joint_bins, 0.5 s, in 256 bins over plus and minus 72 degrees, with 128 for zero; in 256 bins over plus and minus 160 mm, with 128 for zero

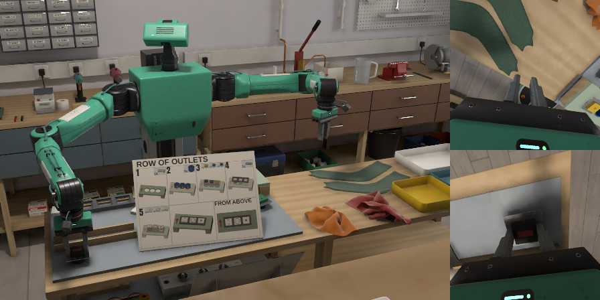R joints 79 53 -82 60 84 -86 13, 695 -531 53, -1 0 -100, -10 -99 0, 43. L joints 91 78 -79 102 -87 101 -138, 517 501 212, 0 -1 -100, 30 -95 1, 20. Torso joints 599. Base. Camera 2071 -631 942, -84 37 -39, 41 91 0

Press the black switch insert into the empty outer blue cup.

133 142 130 164 130 119 133 74 128 128 128 128 128 128 128 46 127 128 128 128
